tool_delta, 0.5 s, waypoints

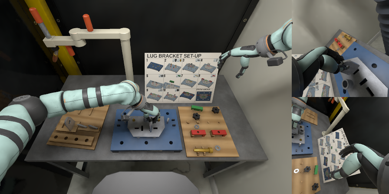R 315 338 397, 0 100 -1, -65 1 76, 60, tips 13 3 104, 18 76 105, 3 76 105. L 24 541 296, 0 100 0, -100 0 2, 3, tips 13 -32 104, 20 -48 105, 6 -48 105. Base. Head 0 50. Camera 690, 0 78 62, 100 0 0

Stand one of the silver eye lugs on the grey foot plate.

R500500500500500500499t500500500i500500500m500500500 L497502506500500500497t502483493i498508497m499508497 B500500500
